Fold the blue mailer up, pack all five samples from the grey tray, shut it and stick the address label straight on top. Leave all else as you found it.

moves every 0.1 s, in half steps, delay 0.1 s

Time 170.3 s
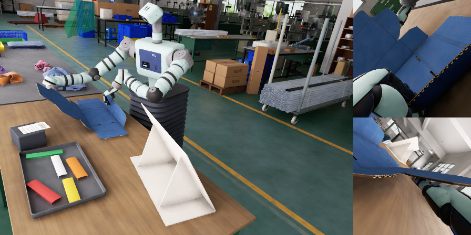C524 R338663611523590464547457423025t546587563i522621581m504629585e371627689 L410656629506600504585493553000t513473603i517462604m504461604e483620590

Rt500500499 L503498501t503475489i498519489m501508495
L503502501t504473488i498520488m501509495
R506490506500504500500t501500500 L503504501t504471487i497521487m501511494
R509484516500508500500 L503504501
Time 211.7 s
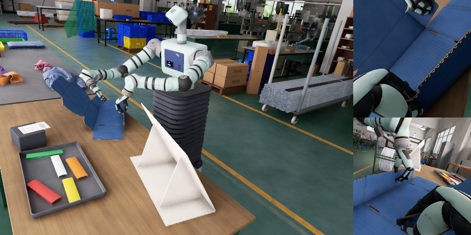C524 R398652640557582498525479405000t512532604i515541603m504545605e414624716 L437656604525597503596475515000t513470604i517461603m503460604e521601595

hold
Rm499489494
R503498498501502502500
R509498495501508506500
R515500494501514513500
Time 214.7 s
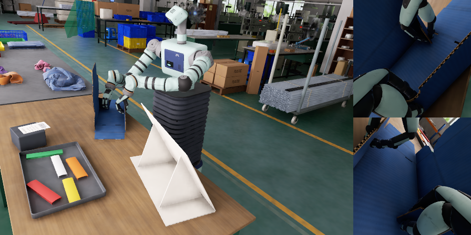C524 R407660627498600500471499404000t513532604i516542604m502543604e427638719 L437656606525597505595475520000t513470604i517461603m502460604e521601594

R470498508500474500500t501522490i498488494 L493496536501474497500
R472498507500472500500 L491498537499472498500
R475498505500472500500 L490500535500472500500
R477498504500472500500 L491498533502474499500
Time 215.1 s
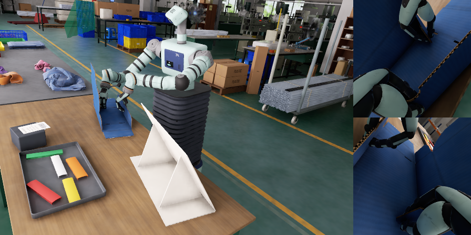C524 R401660629498600500491500400000t513532604i519541604m502543604e421634720 L436656613524597510589474538000t513470604i517461603m504460604e517600596

R477498504499474498500 L489498534501474497500
R477498504499474498500 L488498536499474498500
R477498504500474500500 L487498535500474500500e468492520
R479498503500474500500 L487498535500474500500
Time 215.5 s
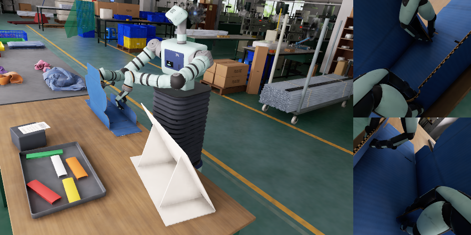C524 R396660629499600499511499401000t513532604i520541604m502543604e418629719 L433656621521597514579474556000t513470604i517461603m504460604e511600600

R481500499500474500500 L487498535502474499500
R483500498500472500500 L486498536502474499500
R484498500500472500500 L485498534499474498500
R486498499500474500500 L485496531500474500500
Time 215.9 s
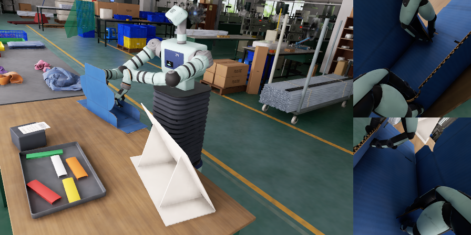C524 R391660629499600499532499405000t513532604i520541604m502543604e415624714 L429656629518597519566474570000t513470604i517461603m504460604e504598605

R489498497500478500500 L486496528502476499500
R492498498500482500500 L489496525502480499500
R495498498500486500500 L492496518500486500500
R497498499501488502500 L494498515500490500500
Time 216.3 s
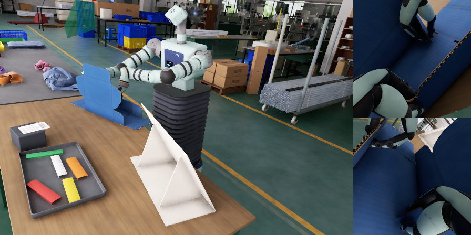C524 R388660628500600499548499412000t513532604i520541604m502543604e414619709 L425656635514597522552474581000t513470604i517461603m504460604e498597611

hold
hold
L503498501
Rt501523489i497487493
R503500501t502527486i496484491m502491495
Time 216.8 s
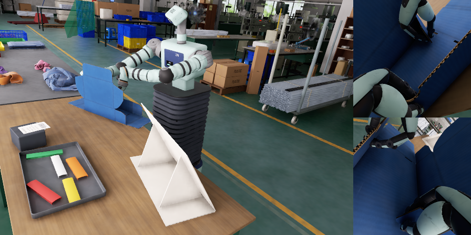C524 R387660628499600499553500415000t513532604i520542604m502543604e414617707 L424656637513597522548474584000t513470604i517461603m504460604e496597613

R503506501t504533480i497480487m502489493
R503512501t504533479i498479486
R502514499t504534479i498477486m500488494
R500512500
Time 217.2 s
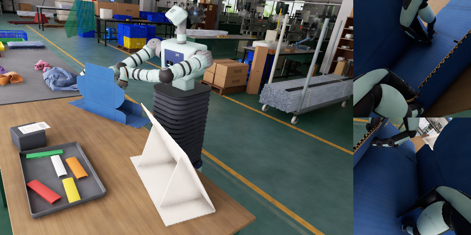C524 R387661628499600499553499415000t513533603i517541604m504542604e414617707 L424656637513597522548475584000t513470604i517460603m504460604e496597613

R500512500
hold
Rt505535478i498479487m499488494
R501512502
hold
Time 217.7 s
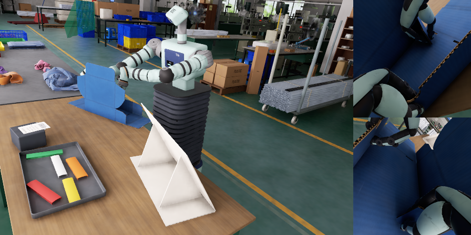C524 R387661628499600499553499415000t513532603i517541604m505542604e414617706 L424656637513597521548475584000t513470604i517460603m504459604e496597614

hold
L500498496t503473487i498516491m501509495
L498500492t501490497i499506498m500503499
L497502490500500500500t500501500i500499500m500499500
L495502487498502501500i500498500m501498500
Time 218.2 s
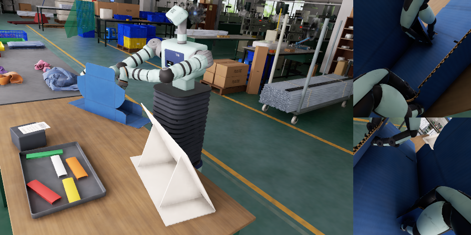C524 R387661628499600499553499415000t513532603i518541604m505542604e414617706 L423656637513597522549475584000t513471604i517460604m502460604e496597614

L494504485t500500499i501497500m500497500
L493504483498502501500t500499499i500496500m500496500
L494502485t500500499i500492501m500492501
L498500488498500501500t500504499i500486501m500485501
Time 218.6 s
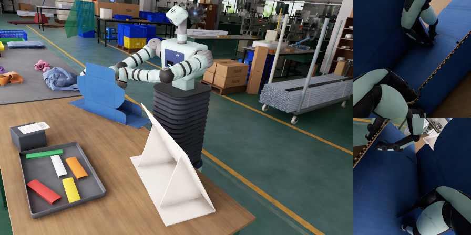C524 R387661628499600499553499415000t513532603i518541604m505542604e414617706 L422657634513597521550476583008t513478605i518458603m503457604e496598614

L496496489493502504500t500509499i500481502m500485501
L493490488488506507500t500511499i500483501m500484501
L492484486487510510500t500508499m500489500
L491480484484512512500
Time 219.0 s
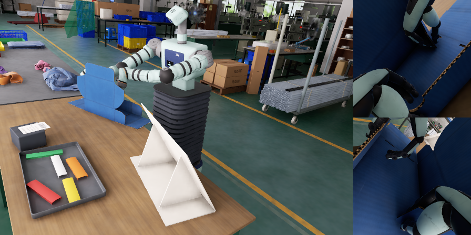C524 R387661628499600499553499415000t513532603i518541604m505542604e414617706 L421656632511598515552481583036t513489604i517440605m503441605e496597613

L489482481482512513500i500498500
L487486480483512514500t500498500
L484492479483512514500t500495500
L484500479483512514500t500494500
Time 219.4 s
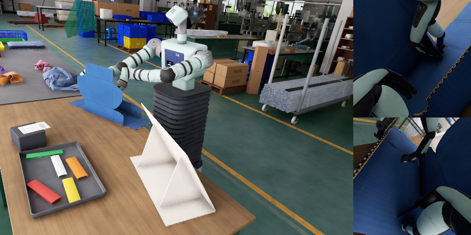C524 R387661627499600498553499415000t513533603i518541604m504542604e414616706 L418653628502600502561497579049t512496604i517435605m503434605e498596611

L486508478485510513500t501492500
L488516479486510512500t501490500
L490524483488508511500t501489500
L492526486490506510500t501489500
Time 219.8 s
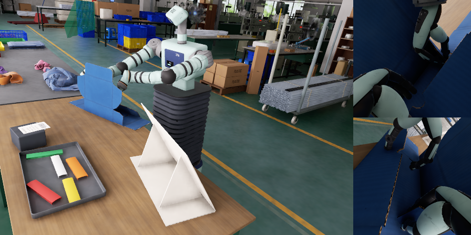C524 R387661628499600498553499415000t513533603i518542604m504542604e414616706 L415655623492599491567513573048t513495604i517435605m503434605e499598610

L498528488492504507500t501487500
L497534486495502503500t502485500
L497536486495502503500t502484500
Lt502482500
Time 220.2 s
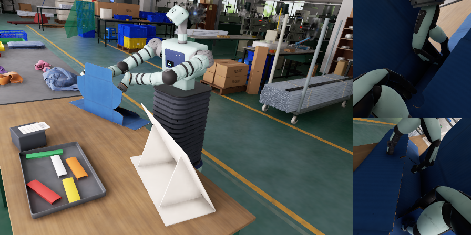C524 R387661628499600498553499415000t512533603i517542604m504542605e415616705 L414655623488598488569517570049t512496604i517435605m503434605e500599610

L498534485t502481500
Lt502479499
Lt503478499
Lt503477499
Lt503475499
Rt507535478i498478486m500487492 Lt503474498
Lt503473498
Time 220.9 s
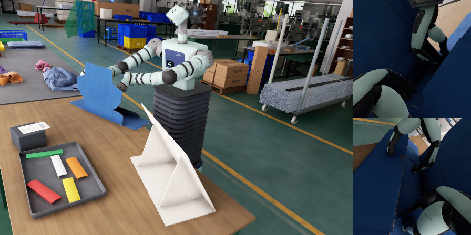C524 R387661628499600498553499415000t512533603i517542604m504542605e415616705 L414655623488599488570516570049t512496604i517435605m503434605e500599610

Lt504472498
Lt504471497
Lt504470497
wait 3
L499522487497498504500t504470496
L503510489500498500500e504498495
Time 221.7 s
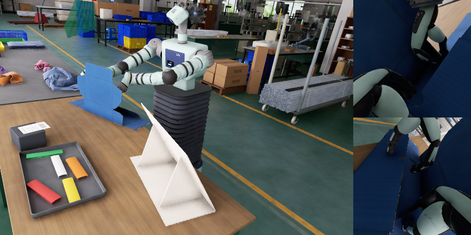C524 R387661628499600498553499415000t512533603i517542604m504542605e415616705 L414655623488599488570516569047t512494604i517435605m503434605e500599610

L509492495501500497500e504486491
L515474510503502498500
L523466524499508503500
L529468532493514508500t501497499
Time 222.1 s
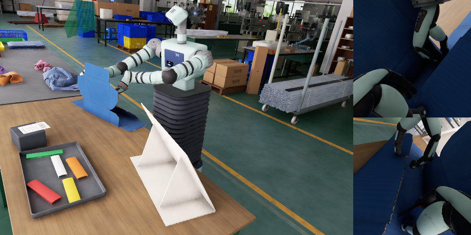C524 R387662627499600499553499415000t513532603i517541604m504541604e414616705 L417653624492599492571511570024t515471602i517435605m503434605e501596607

L532478532490520510500t500503500
L532486532490524510500t499508502
L535492531492524511500t498511502
L541496523494526510500t497513502e533498472
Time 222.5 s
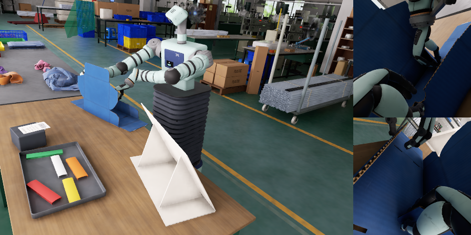C524 R387661627499600499553499415000t513532603i517542604m504541604e414616706 L423648630483598487579521558024t516471602i517435605m503434605e505595603

L544490510494526510500t498513501e542488465
L547482499495526512500t498509501
L546478492497528511500
L543478492498526508500
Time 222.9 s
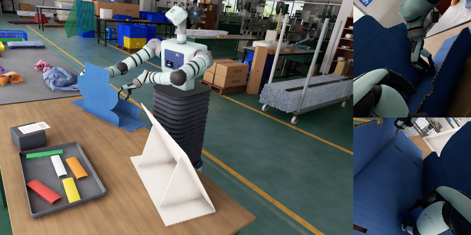C524 R387661628499600499553499415000t513532603i517542604m504541604e414617706 L432645633472595487586531540038t513485604i517435605m503434605e515593596

L535482492497520506500
L522488494497514504500
L512494498
L504496500500502500500
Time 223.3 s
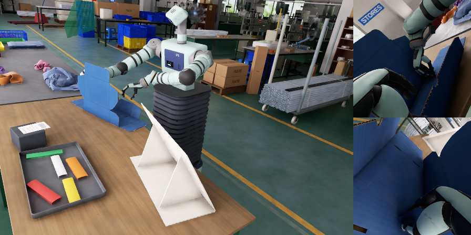C524 R387662628499600499553499415000t513532603i517542604m504541604e414617706 L439642631465593489589537525040t513487604i517435605m503434605e526590590

L500498500
hold
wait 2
L499500503
L498500501
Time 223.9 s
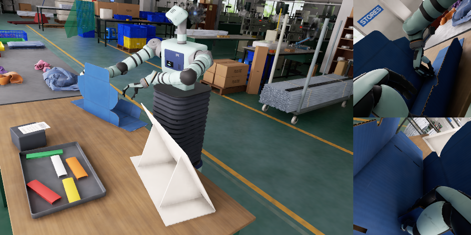C524 R387662628499600499553499415000t513532603i517542604m504541604e414617706 L440641631464593490590537525040t513487604i517435605m503434605e526589589

L498498501
hold
hold
L512500498497506504500t500496500i500503500m500502500
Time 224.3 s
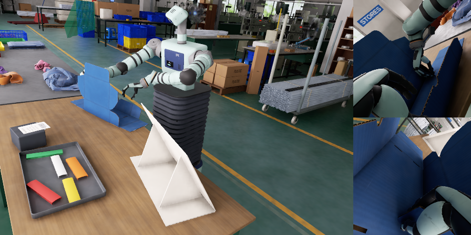C524 R387662628499600499553499415000t513532603i517542604m504541604e414617706 L439641631464593490590537525040t513487604i517435605m503434605e526590590

L524502493496514509500t500494500i500505500m500504500
L532504487493520513500m500504500e550498483
L539508483492524514500t500495500i500505500m500504500
L543508483490528515500t500496500i500505500m500504500
